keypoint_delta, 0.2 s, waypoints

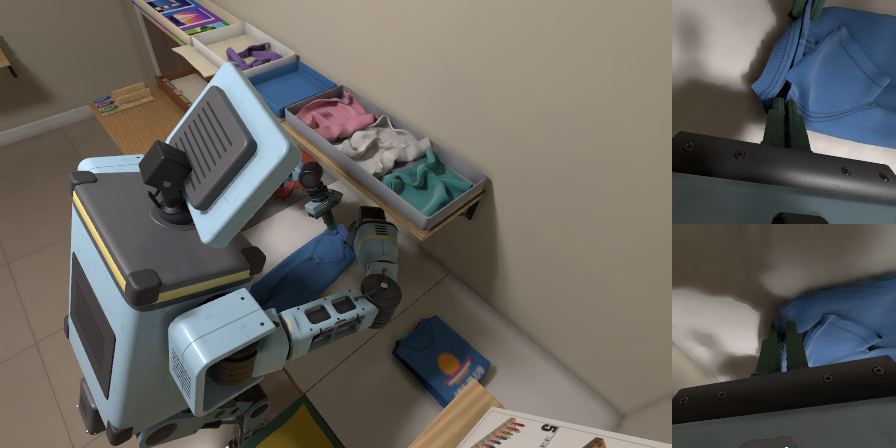R 99 1026 799, -14 96 25, -67 9 -74, 7. L 19 1022 883, 34 90 -26, -71 7 -70, 3. Base. Camera 1831, 3 75 66, 100 -3 0

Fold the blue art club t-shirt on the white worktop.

R495491492505498510499501503 L493491494509499506502498500 B500500500
